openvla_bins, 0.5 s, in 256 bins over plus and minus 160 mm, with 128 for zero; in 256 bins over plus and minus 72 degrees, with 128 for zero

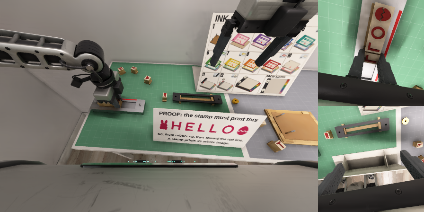R 202 -117 273, 0 52 86, 100 0 0, 110. L -173 -17 450, 1 52 86, 8 -85 51, 25. Base. Head 0 59. Camera 417, 0 -52 -86

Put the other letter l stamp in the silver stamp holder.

128 128 128 128 128 128 255 126 128 127 128 127 128 47 128 128 128 128 128
